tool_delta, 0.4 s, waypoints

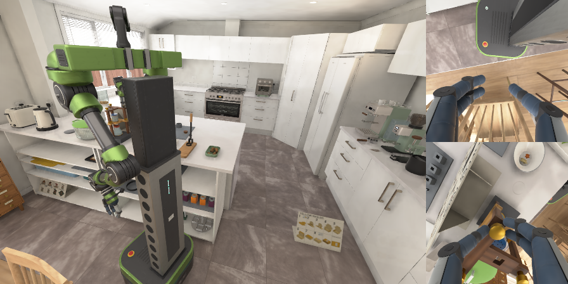R -813 449 1633, 0 100 0, 44 0 -90, 24, tips 0 -21 146, 12 19 147, -12 21 146. L -527 835 736, 0 100 0, 86 0 -51, 40, tips 0 29 145, 12 -28 146, -12 -28 146. Base. Camera 1675, 2 44 90, 100 -4 0

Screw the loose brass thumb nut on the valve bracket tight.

R501500496500500489479t500517494i500488497m500490497 L500500500500500500501t500500500i500501500m500501500 B500500500
